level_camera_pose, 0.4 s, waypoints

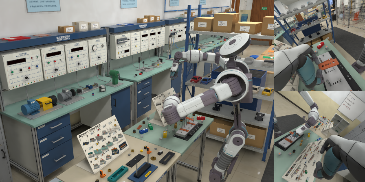R 388 784 2557, 0 100 0, -55 0 -84, 22, tips 24 29 133, 25 88 135, 9 54 92. L 458 1055 2203, 18 98 -11, -56 1 -83, 11, tips 24 -36 134, 26 -77 136, 9 -56 78. Base. Camera 1169, 0 34 94, 100 0 0
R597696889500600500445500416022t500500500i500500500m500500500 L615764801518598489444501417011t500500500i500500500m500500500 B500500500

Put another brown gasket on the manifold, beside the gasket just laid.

Rt500499501m500499500 L615765802523595481447496416000t501493497i501506497m500500501
